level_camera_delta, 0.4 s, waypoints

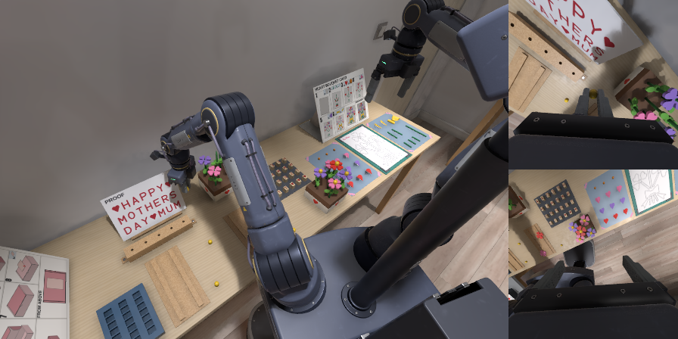R 418 402 710, 0 100 0, 95 0 30, 110. L -218 753 613, 0 100 0, 28 0 96, 15. Base. Camera 924, 3 73 69, 100 -4 0

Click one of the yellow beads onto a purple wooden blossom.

R500500500 L603466604500524500486 B500500500
